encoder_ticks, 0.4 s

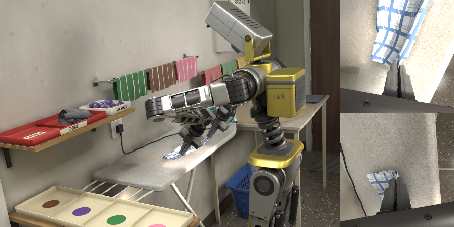R joints 46 59 -81 133 18 -76 -9, 390 -195 916, 59 1 -81, -81 0 -59, 2. L joints 80 24 -115 122 31 -83 23, 397 65 916, 59 1 -81, -81 -1 -59, 3. Torso joints 490. Base. Camera -519 1483 1513, 55 -80 -24, -84 -54 -10
2575,2716,1121,3560,2254,1188,1941,2,2959,2327,735,3440,2395,1104,2309,3,490,0,0,2048

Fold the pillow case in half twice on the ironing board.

2511,2731,1088,3592,2116,1189,1997,0,2915,2304,696,3469,2299,1039,2371,5,490,0,0,2048
